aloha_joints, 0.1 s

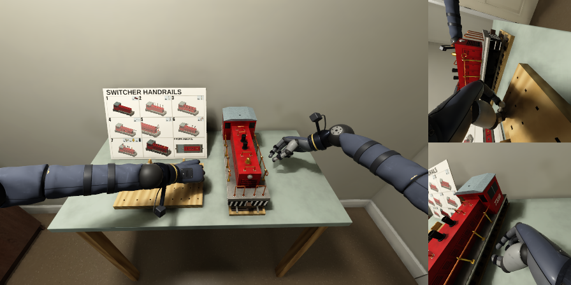R joints 62 51 -67 68 -62 56 -165, 614 -240 887, -30 75 -59, 95 14 -29, 4, tips 15 32 125, 16 60 125, 6 43 74, -10 40 66, -21 39 59. L joints 79 41 -108 104 27 -20 5, 573 57 834, 66 -4 -75, -2 100 -7, 1, tips 14 -35 124, 16 -57 126, 7 -45 63, -10 -42 57, -22 -42 51. Torso joints 657. Base. Camera 134 -2 1378, 76 -2 -65, -2 -100 0
[1.383, 0.713, -1.883, 1.817, 0.468, -0.346, 0.081, 0.01, 0.014, -0.035, 0.124, 0.016, -0.057, 0.126, 0.007, -0.045, 0.063, -0.010, -0.042, 0.057, -0.022, -0.042, 0.051, 1.078, 0.890, -1.168, 1.195, -1.084, 0.978, -2.879, 0.05, 0.015, 0.032, 0.125, 0.016, 0.060, 0.125, 0.006, 0.043, 0.074, -0.010, 0.040, 0.066, -0.021, 0.039, 0.059, 0.657, 0.000, 0.000, 0.000]

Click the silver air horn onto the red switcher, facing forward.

[1.387, 0.715, -1.886, 1.819, 0.472, -0.346, 0.080, 0.00, 0.016, -0.046, 0.121, 0.018, -0.043, 0.121, 0.007, -0.045, 0.063, -0.010, -0.041, 0.057, -0.022, -0.042, 0.051, 1.078, 0.890, -1.168, 1.195, -1.084, 0.978, -2.879, 0.05, 0.015, 0.032, 0.124, 0.015, 0.060, 0.125, 0.006, 0.044, 0.074, -0.010, 0.040, 0.067, -0.021, 0.039, 0.059, 0.657, 0.000, 0.000, 0.000]
